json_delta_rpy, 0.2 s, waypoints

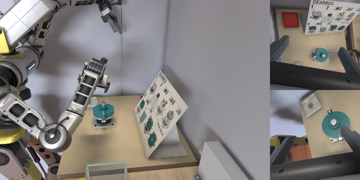R 384 -29 255, -13 69 -71, 96 -10 -27, 110. L 519 241 475, 45 -36 -81, -32 -92 23, 110. Base. Camera 455 -898 655, 13 89 -43, 99 -14 3

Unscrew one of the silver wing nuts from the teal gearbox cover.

{"right": {"position": {"x": 1.7, "y": 20.8, "z": -24.8}, "rotation": {"roll": -8.4, "pitch": -1.3, "yaw": 4.6}}, "left": {"position": {"x": -0.1, "y": 0.3, "z": -0.4}}, "base": {"forward": -0.1, "left": 0.0, "turn_left": 0.0}}
